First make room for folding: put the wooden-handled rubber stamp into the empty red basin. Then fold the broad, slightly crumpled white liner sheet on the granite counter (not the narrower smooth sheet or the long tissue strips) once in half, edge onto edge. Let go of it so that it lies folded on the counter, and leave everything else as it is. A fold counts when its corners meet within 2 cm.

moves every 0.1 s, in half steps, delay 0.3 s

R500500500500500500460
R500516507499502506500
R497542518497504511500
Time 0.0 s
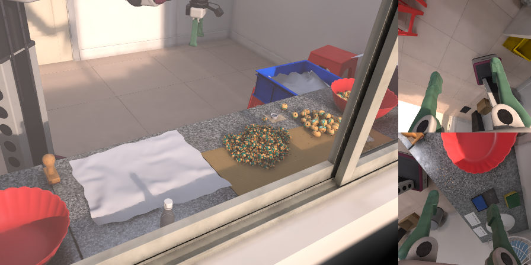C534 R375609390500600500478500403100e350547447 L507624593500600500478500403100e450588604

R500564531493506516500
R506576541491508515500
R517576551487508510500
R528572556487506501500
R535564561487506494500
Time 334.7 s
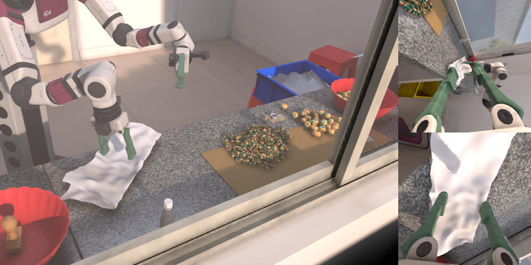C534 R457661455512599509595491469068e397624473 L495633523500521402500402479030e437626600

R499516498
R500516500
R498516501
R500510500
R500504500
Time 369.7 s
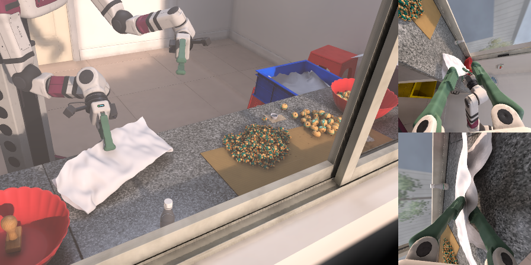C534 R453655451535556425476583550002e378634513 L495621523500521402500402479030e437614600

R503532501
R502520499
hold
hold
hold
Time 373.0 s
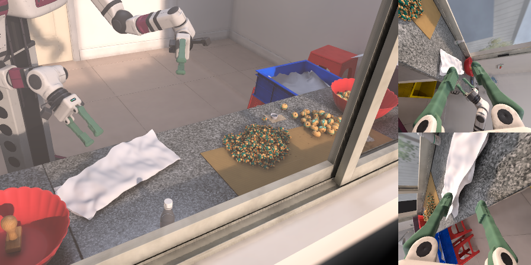C534 R438656468570561463446579529050e348634519 L495621523500521402500402479030e437614600

hold
R499500498
hold
R499500498
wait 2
R515490505504498507497
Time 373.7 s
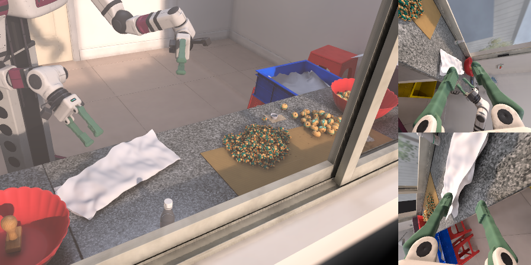C534 R438656468569562463445579529050e348634518 L495621523500521402500402479030e437614600

R530480510509496518500
R542470514511492526500
R548468517513492529500
R554472518516492533500
R555478517517492532500
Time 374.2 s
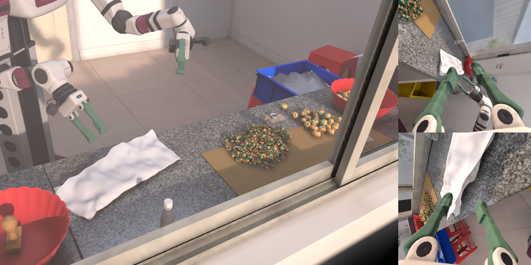C534 R443652470563571469436570531048e358635513 L495621523500521402500402479030e437614600

R551490513522500529500
R546500509525508525500
R544508506526510524500
R546514507527510521500
R548516506527512521500
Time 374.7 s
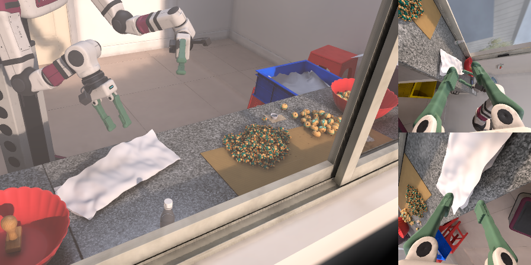C534 R458648474541590485420544540047e386630500 L495621523500521402500402479030e437614600

R551518506527512521500
R549518507527512521500
R546518507524510520500
R535520504518508514500
R525524503512506509500
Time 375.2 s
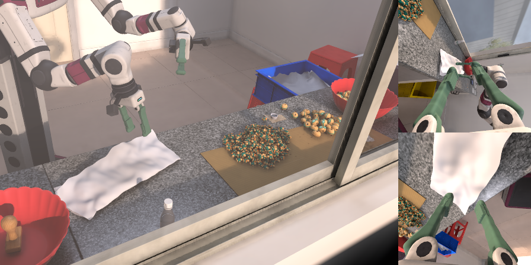C534 R470653475522597504419516556047e401621493 L495621523500521402500402479030e437614600

R515536502507504503500
R506544501
R500538500
R500528500
R500524500
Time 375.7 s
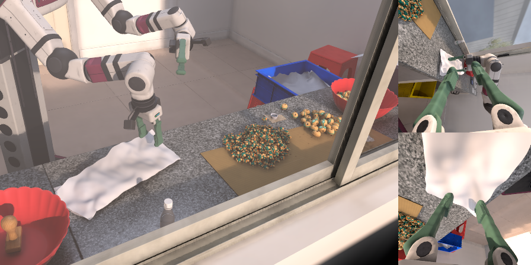C534 R477661476512598517421499562047e414610492 L495621523500521402500402479030e437614600

R500520500
R500512500
hold
hold
hold
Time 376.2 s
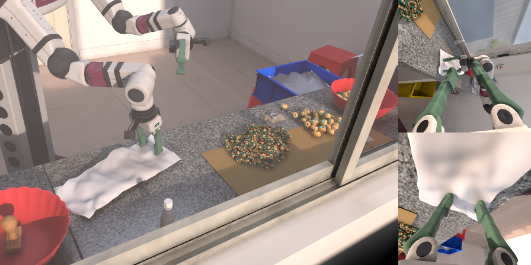C534 R477667476513598516421500562047e414611493 L495621523500521402500402479030e437614600

R498500501500498500500
R490500506498490501500
R484500512498480504500
R480502513495476503500
R477502512493476504500
R476500510493476504500
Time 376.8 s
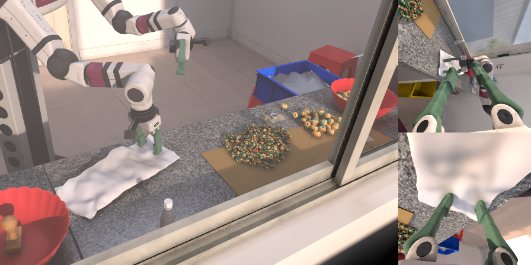C534 R475667477510598516417500555047e413612493 L495621523500521402500402479030e437614600

R476500508493476504500
R474502504491476505500
R472502503493478504500
R482500502497486502500
R493500500498496501500
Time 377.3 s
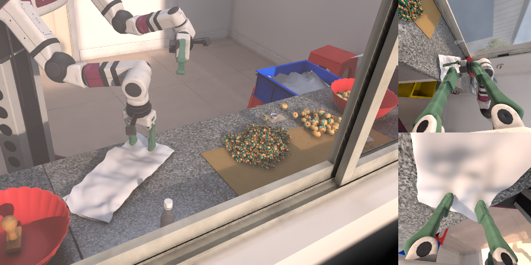C534 R469668479504599510406500535047e410617497 L495621523500521402500402479030e437614600

R500500500
hold
hold
R487500498496490500500
R475500497492482503500
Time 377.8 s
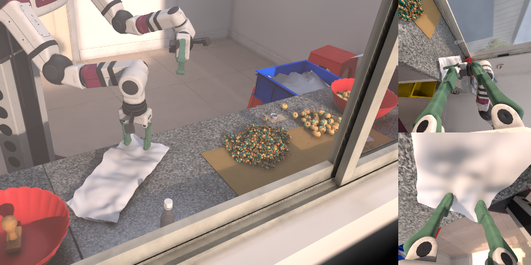C534 R466668480502600509404500529047e408618497 L495621523500521402500402479030e437614600

R470502497490480504500
R469502496489480502500
R470502493489480502500
R471500492491482501500
R471500492491482501500
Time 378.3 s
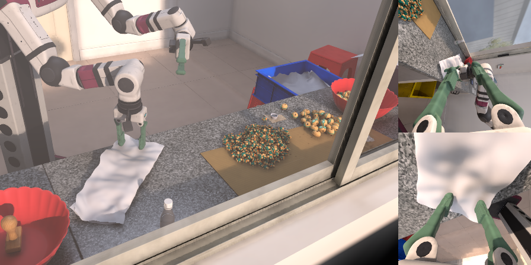C534 R461668479501600502401500515047e404622500 L495621523500521402500402479030e437614600

R470502490489484502500
R472500489491484501500
R474500488491484501500
R473500486491484501500
R473500486491484501500
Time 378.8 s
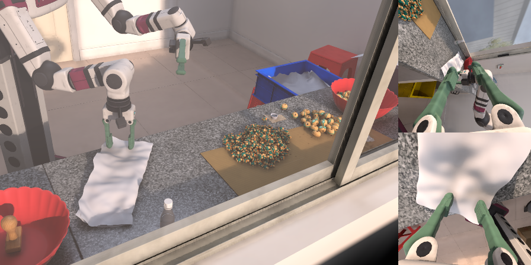C534 R453668477500600493400500499047e398626502 L495621523500521402500402479030e437614600

R473500486493484500500
R474500488493484500500
R474500485493486500500
R476500484492486498500
R476500484492486498500
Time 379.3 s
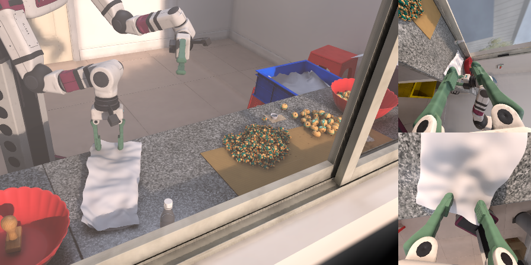C534 R446667473502599486401500483047e391629503 L495621523500521402500402479030e437614600

R474500485494488499500
R485500491497492499500
hold
R500502500
hold
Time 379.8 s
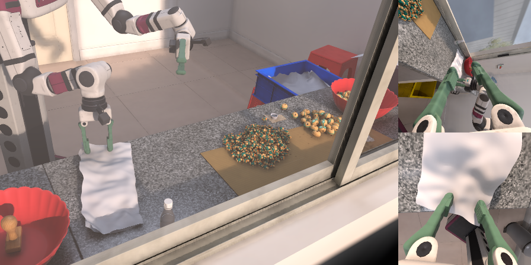C534 R439667469507598480404500471047e382632502 L495621523500521402500402479030e437614600

hold
hold
R498500504
R497500507
hold
hold
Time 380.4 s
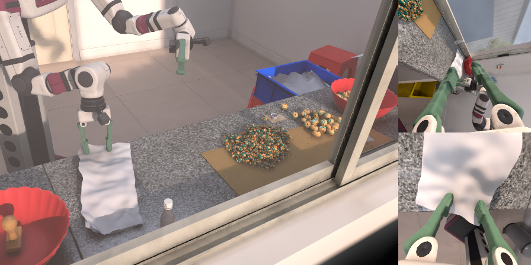C534 R439667469506598480404500471047e382632503 L495621523500521402500402479030e437614600

hold
R498482501501494494500
R497466502502486487490
R494462501500480486490
R492466503502474487469
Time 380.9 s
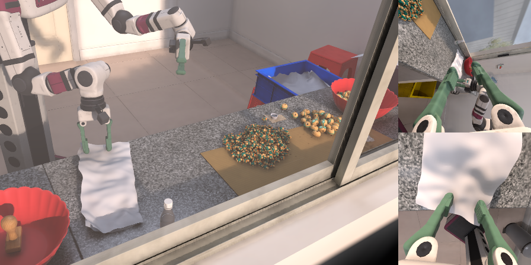C534 R439666470508598481405502469047e381632503 L495621523500521402500402479030e437614600

R494476501499468491500
R496488500496466493500
R498492501494468494500
R497492502492468495500
R497490502492466495500
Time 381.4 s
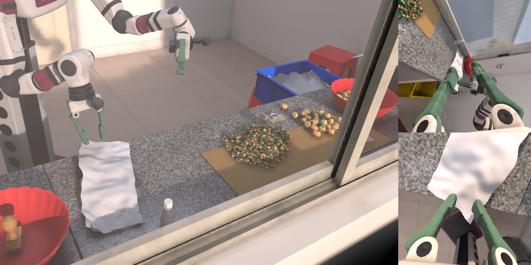C534 R437658470523596484417511445025e373633499 L495621523500521402500402479030e437614600

R496492500495466496500
R496492500495466496500
R496492500494466494500
R495492503494466494500
R495494503495468496500
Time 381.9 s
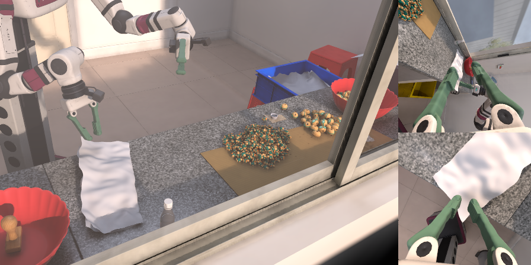C534 R436656471532594487439510421016e367632496 L495621523500521402500402479030e437614600

R496496500495468496500
R496496500494466494500
R496498500497466495500
R496498500501466497500
R496498500501466497500
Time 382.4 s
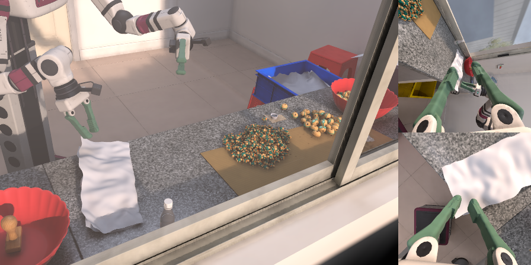C534 R435654471540592493468507406016e359630490 L495621523500521402500402479030e437614600

R496500500501466497500
R496502500501466497500
R496502500501466497500
R494502499501466497500
R494502499501466497500
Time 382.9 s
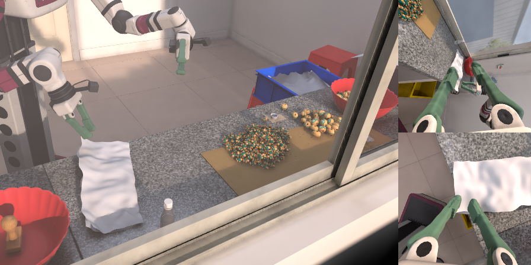C534 R434654471542590507501507400016e353624479 L495621523500521402500402479030e437614600

R494502499501466497500
R496502500501466497500
R496502500501466497500
R494502499499466498500
R497502499499472498500
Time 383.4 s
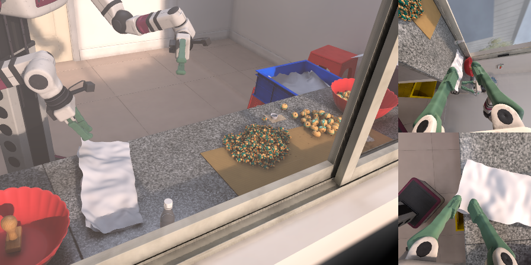C534 R432655471540589521533507406016e350616470 L495621523500521402500402479030e437614600

R497502499501482497500
R497500499502492499500
R497500499500498500500
R500500500
hold
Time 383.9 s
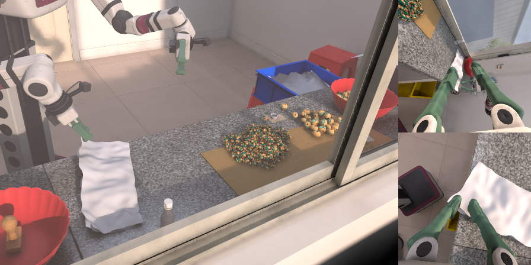C534 R431656471536589529553507415016e351613466 L495621523500521402500402479030e437614600

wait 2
R500508500504500502497
R501518502505500504500
R501522502505500504500
R500522500505500504500
R500520500508500505500
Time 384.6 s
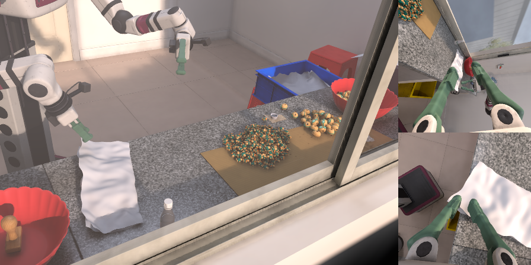C534 R431656471535589530553508415016e351613466 L495621523500521402500402479030e437614600

R499520498510500505500
R499520498511500507500
R500520500509500506500
R499520503500500500500
R501518502490500495500
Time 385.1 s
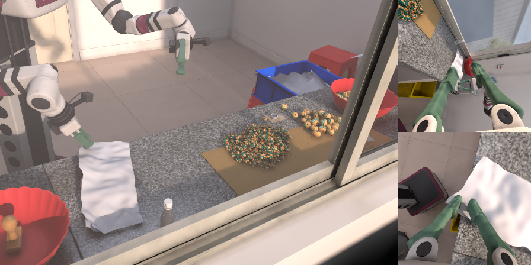C534 R431663471531588537552517416013e356616468 L495621523500521402500402479030e437614600

R500512500482500490500
R497506499477500486500
R500504500473500484500
R500504500473500484500
R500504500473500484500
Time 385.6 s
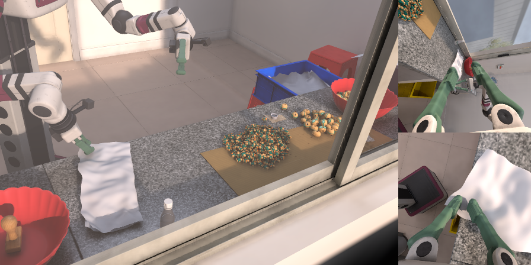C534 R432668471534589532553510416013e353620474 L495621523500521402500402479030e437614600

R500504500473500484503
R502504499475500483500
R500504500475500483505
R500506500473502484500
R502508499474502485507
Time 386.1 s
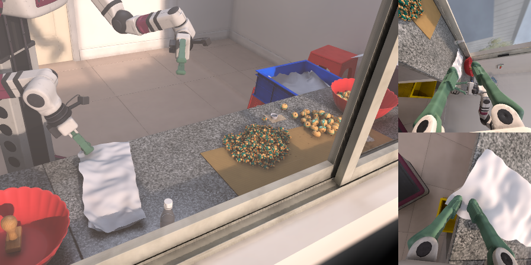C534 R432668471548587509552480417013e347627487 L495621523500521402500402479030e437614600

R502508499474500485500
R500508500473500484500
R501508497473500484500
R501508497476500484500
R501508497485500491500
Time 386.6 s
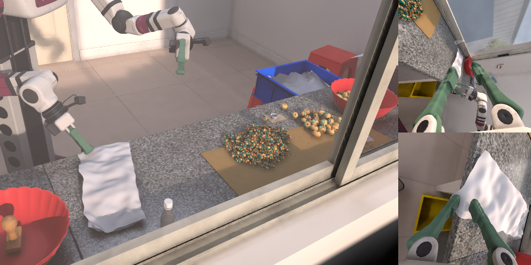C534 R432669471561579489547453425021e343632505 L495621523500521402500402479030e437614600

hold
hold
hold
R502504499
hold
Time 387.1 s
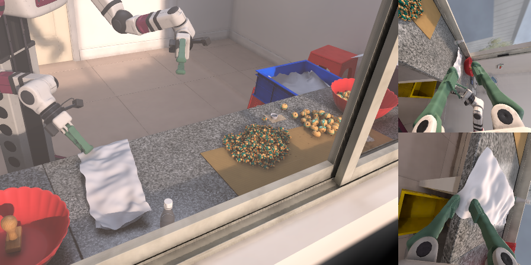C534 R431670471567570478542439433021e341632513 L495621524500521402500402479030e437614600

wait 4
R500504500514500508503
R499502503526500515500
R499498503529500517500
R499496503528500518500
R501496502528500518500
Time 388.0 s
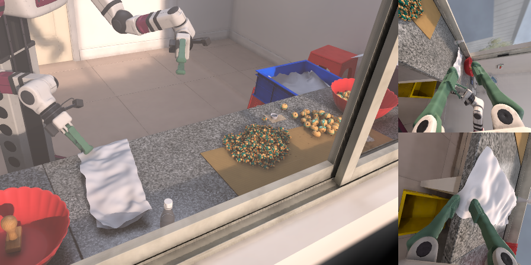C534 R431670471565574482544445429021e342632508 L495621523500521402500402479030e437614600

R499496503528500518496
R498496501528500518500
R500494500529500517500
R500494500529498517500
R498496501527498516500
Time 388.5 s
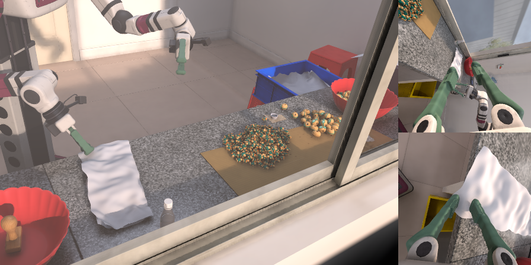C534 R431669471551586503551473418024e346628490 L495621523500521402500402479030e437614600

R498494501527500516500
R498494501528500518500
R500494500528500518500
R500494500526500515500
R500496500515500509500
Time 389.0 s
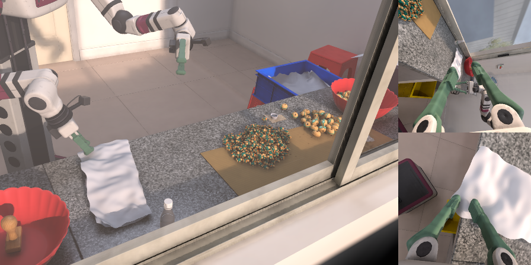C534 R431668472537589527553503415020e352620475 L495621523500521402500402479030e437614600

hold
hold
hold
hold
hold
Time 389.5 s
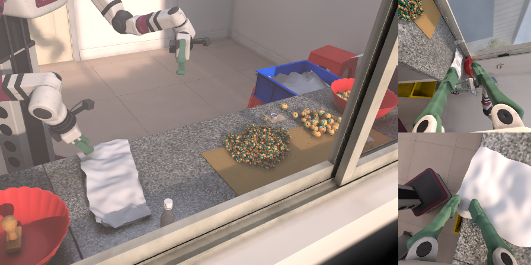C534 R431667472529587540552521417020e356618470 L495621523500521402500402479030e437614600

R499500494503500501504
R497500488504500502508
R496500486
R496498486499500498509
R495500484
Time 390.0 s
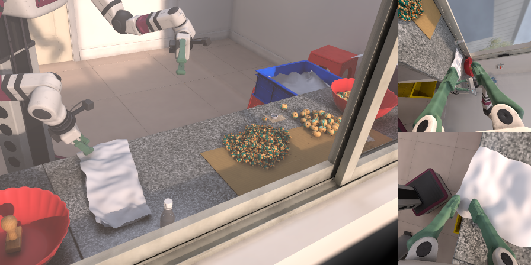C534 R431667470528587541551522417022e356617469 L495621523500521402500402479030e437614600

R495500484497500499500
R496500490
hold
hold
hold
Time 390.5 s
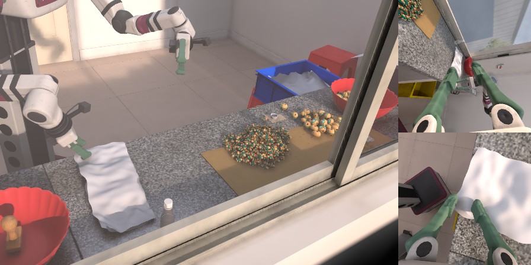C534 R429667467529587540552521417031e355614467 L495621523500521402500402479030e437614600

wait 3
R501502502
hold
hold
R500500500
R500502500495500496500
R498504501484500489500
R498506501477500486500
